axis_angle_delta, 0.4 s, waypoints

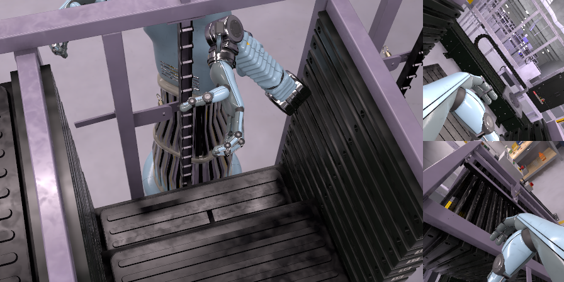R 377 -146 1419, 48 87 -8, 82 -48 -31, 100, tips 16 29 128, 25 145 127, 7 145 127, -11 146 122, -27 149 107. L 549 331 1570, 92 -39 -5, -36 -89 28, 100, tips 16 -29 128, 25 -145 127, 6 -145 127, -11 -146 122, -28 -148 107. Camera 1161 646 2614, -48 -23 -85, -48 88 3

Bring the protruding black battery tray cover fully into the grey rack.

right position: 4.1 -0.8 -1.7; rotation: -0.79 -0.29 0.54 9.1; gripper: 6.8; thumb: 0.0 1.4 -0.1; index: 0.0 -1.8 0.0; middle: 0.0 -1.8 0.0; ring: 0.0 -1.8 0.0; little: 0.0 -1.8 0.0
left position: 6.2 1.2 -6.0; rotation: -0.97 -0.04 0.23 11.5; gripper: 6.9; thumb: 0.0 -1.4 0.0; index: 0.0 1.8 0.0; middle: 0.0 1.8 0.0; ring: 0.0 1.8 0.0; little: 0.0 1.9 -0.1
